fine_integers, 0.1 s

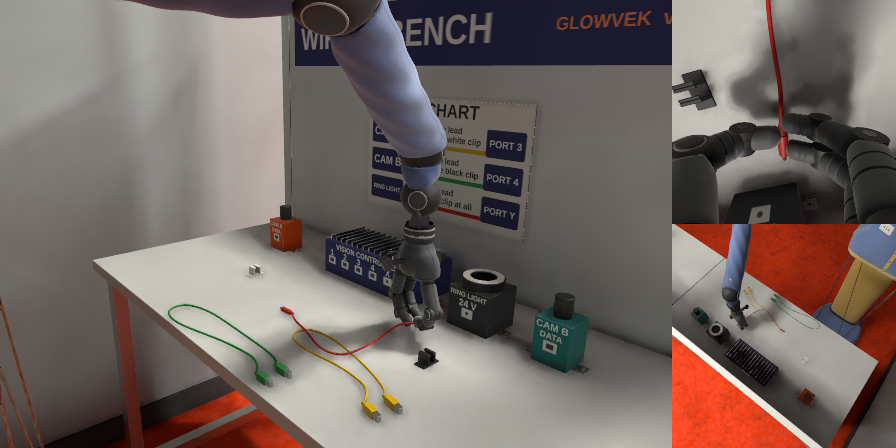R 799 -513 27, 0 0 -100, 30 95 0, 2, tips 0 -15 157, 15 6 160, -15 13 160. Base. Camera 36 -1150 518, 63 73 -28, 76 -65 1
79932,-51316,2727,4825,31031,-24,206,0,-1473,15741,1517,619,16003,-1517,1347,16011,0,0,0

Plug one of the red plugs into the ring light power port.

79908,-51320,2752,4824,31034,-28,0,0,-325,15071,1517,-387,15395,-1517,318,15464,1,0,1
